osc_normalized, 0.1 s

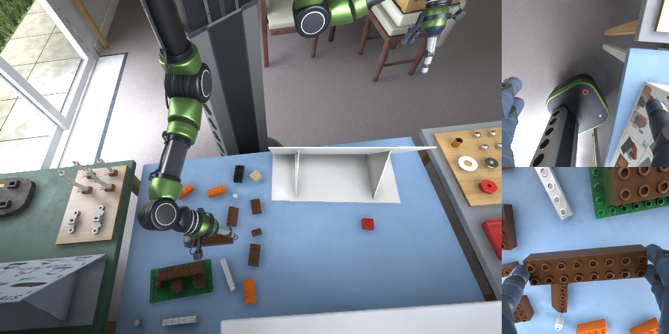R 337 -397 77, 1 0 -100, -55 -84 0, 122, tips 0 -69 146, 12 69 147, -12 69 147. L 328 441 262, 0 0 -100, 82 -58 0, 126, tips 0 75 145, 12 -74 147, -12 -74 147. Base. Camera 634 -374 863, -46 24 -86, 60 79 -10

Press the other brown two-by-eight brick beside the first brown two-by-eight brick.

[0.028, -0.075, 0.068, -0.002, -0.001, 0.014, -0.69, 0.000, 0.000, 0.000, 0.000, 0.000, 0.000, 0.000, 0.000, 0.000, 0.000, 0.002, -0.001, 0.000, 0.000, 0.000, -1.00, 0.000, 0.000, 0.000, 0.000, 0.000, 0.000, 0.000, 0.000, 0.000, 0.000, 0.000, 0.000]
